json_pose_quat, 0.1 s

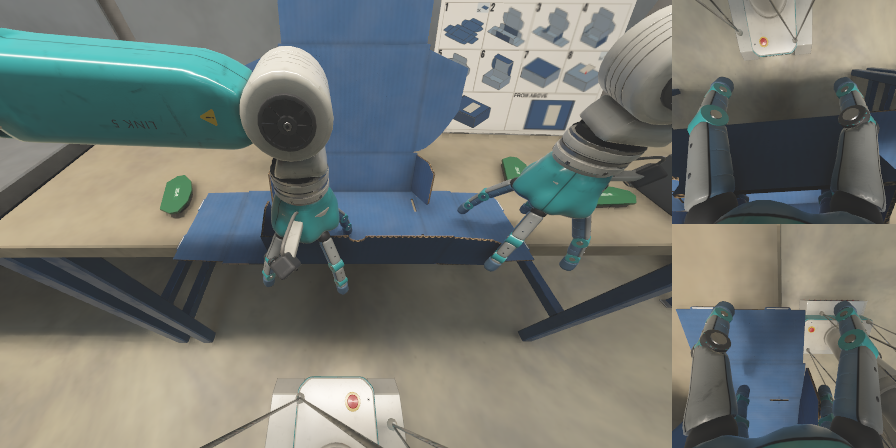R 357 -263 839, 1 -1 -100, -71 70 -1, 126, tips 0 -72 124, 73 0 123, 0 73 123, -73 0 123. L 339 37 813, -2 0 -100, -63 77 1, 126, tips 0 72 123, 73 0 123, 0 -73 123, -73 0 123. Base. Head 0 50. Camera 152 0 1105, 64 0 -77, 0 -100 0
{"right": {"position": [0.357, -0.263, 0.839], "rotation": [0.002, -0.385, 0.923, -0.004], "gripper": 0.126, "thumb": [0.000, -0.072, 0.124], "index": [0.073, 0.000, 0.123], "middle": [0.000, 0.073, 0.123], "ring": [-0.073, 0.000, 0.123]}, "left": {"position": [0.339, 0.037, 0.813], "rotation": [0.009, 0.336, -0.942, -0.004], "gripper": 0.126, "thumb": [0.000, 0.072, 0.123], "index": [0.073, 0.000, 0.123], "middle": [0.000, -0.073, 0.123], "ring": [-0.073, 0.000, 0.123]}, "base": [0.000, 0.000, 0.000], "head": [0.000, 0.874]}

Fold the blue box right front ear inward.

{"right": {"position": [0.374, -0.262, 0.840], "rotation": [0.002, -0.377, 0.926, -0.004], "index": [0.072, 0.000, 0.123], "middle": [0.000, 0.072, 0.124]}, "left": {"position": [0.338, 0.040, 0.805], "rotation": [0.025, 0.331, -0.943, -0.009], "gripper": 0.118, "thumb": [0.000, 0.073, 0.123], "index": [0.072, 0.000, 0.122], "middle": [0.000, -0.065, 0.126], "ring": [-0.070, 0.000, 0.124]}}
